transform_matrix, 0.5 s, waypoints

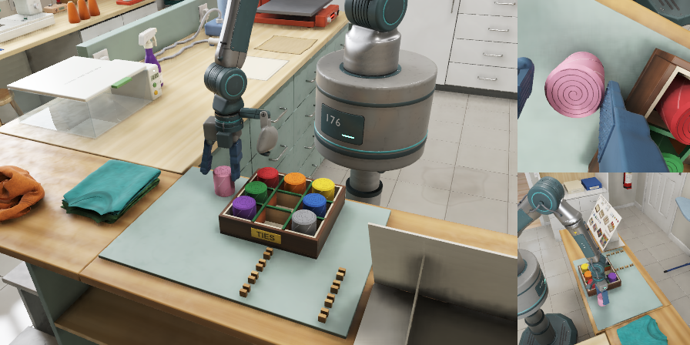R 514 -75 69, 0 0 -100, -46 89 0, 64. Base. Camera 1172 685 703, -59 -60 -53, -70 72 -4
matrix: -0.890 -0.456 -0.003 0.514 -0.456 0.890 0.003 -0.075 0.001 0.004 -1.000 0.069; gripper: 0.064
base: 0.000 0.000 0.000

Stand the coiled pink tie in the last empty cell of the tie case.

matrix: -0.890 -0.456 -0.001 0.514 -0.456 0.890 0.002 -0.074 0.000 0.002 -1.000 0.069; gripper: 0.044
